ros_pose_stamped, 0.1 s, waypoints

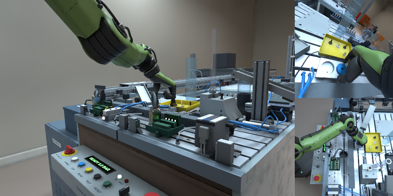R 503 -511 827, 0 0 -100, 38 -92 0, 31, tips 15 15 124, 15 79 125, 6 43 74, -10 40 66. Camera -303 -473 980, 99 4 -15, 4 -100 -3
pose: {position: {x: 0.5031, y: -0.5112, z: 0.8268}, orientation: {x: -0.981, y: -0.196, z: 0.001, w: 0.001}}
gripper: {position: 0.0308}
thumb: {thumb_x: 0.0153, thumb_y: 0.0153, thumb_z: 0.1243}
index: {index_x: 0.0152, index_y: 0.0787, index_z: 0.1255}
middle: {middle_x: 0.0057, middle_y: 0.0434, middle_z: 0.0744}
ring: {ring_x: -0.0099, ring_y: 0.0401, ring_z: 0.0660}

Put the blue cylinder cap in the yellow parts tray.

pose: {position: {x: 0.5033, y: -0.5107, z: 0.8263}, orientation: {x: -0.981, y: -0.195, z: 0.001, w: 0.001}}
gripper: {position: 0.0240}
thumb: {thumb_x: 0.0153, thumb_y: 0.0202, thumb_z: 0.1243}
index: {index_x: 0.0152, index_y: 0.0738, index_z: 0.1255}
middle: {middle_x: 0.0057, middle_y: 0.0433, middle_z: 0.0744}
ring: {ring_x: -0.0099, ring_y: 0.0405, ring_z: 0.0658}
